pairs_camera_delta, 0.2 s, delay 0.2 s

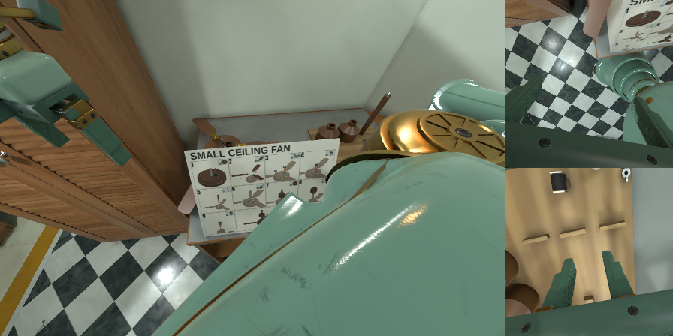R 513 -56 596, 0 58 81, 14 81 -57, 34. L -247 -32 251, 0 58 81, 96 24 -17, 110. Base. Head -46 54. Camera 1394, 0 -58 -81

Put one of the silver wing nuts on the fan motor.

R: position x=+81 y=+48 z=-29 rotation rx=-0.5 ry=+4.8 rz=+6.3 | L: position x=+0 y=+0 z=+0 | base forward=+0 left=+0 turn_left=+0.0
